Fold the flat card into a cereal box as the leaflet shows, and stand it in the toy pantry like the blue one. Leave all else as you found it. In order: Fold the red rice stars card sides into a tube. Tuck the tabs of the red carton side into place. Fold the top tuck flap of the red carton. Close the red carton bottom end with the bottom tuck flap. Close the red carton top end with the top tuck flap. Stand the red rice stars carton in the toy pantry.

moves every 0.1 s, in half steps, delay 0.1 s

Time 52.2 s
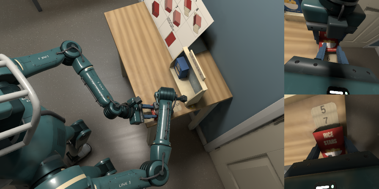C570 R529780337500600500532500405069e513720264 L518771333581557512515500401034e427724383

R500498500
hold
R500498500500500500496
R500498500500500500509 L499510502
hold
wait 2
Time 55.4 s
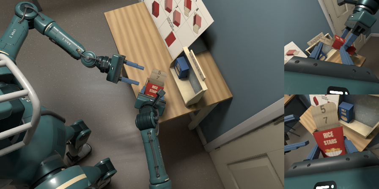C570 R517739346516564575595511470069e518713232 L503725357595513472470560426056e389700412

L500500500
L500500500
hold
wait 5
L512494507462492512494
L524486516422486524484
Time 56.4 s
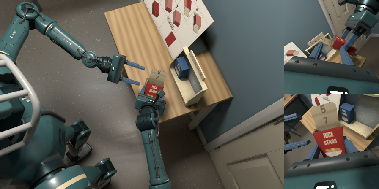C570 R517739346516563576595512471069e518713231 L503725357595513472470560425056e390700412

L526484523402484528500
L523486528398484529483
L525488522398486529500
L531490513405488525483
R500502500 L533494507429490520500
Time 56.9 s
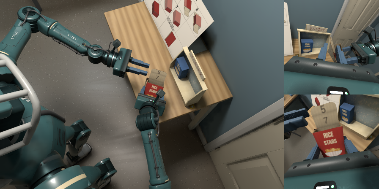C570 R517739346516563576595512471069e518713231 L510721363596513474478473406027e391706411

L531498499456494513488
L526498496478496505500
L519500494498498501500
L510500493527502494500
L504496493552508486500
